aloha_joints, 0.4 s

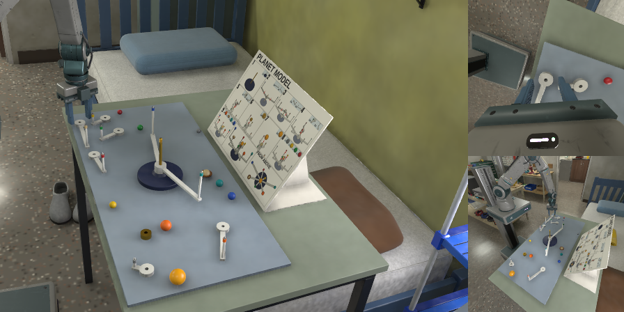R joints -29 46 18 117 -34 23 -44, 380 305 37, 0 -1 -100, 89 46 -1, 50. Torso joints 582. Base. Camera 327 -1138 865, 31 77 -56, 95 -31 9
[-0.502, 0.800, 0.314, 2.034, -0.600, 0.405, -0.763, 0.45, 0.582, 0.000, 0.000, 0.000]

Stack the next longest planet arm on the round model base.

[-0.519, 0.822, 0.296, 2.029, -0.611, 0.383, -0.750, 0.45, 0.582, 0.000, 0.000, 0.000]
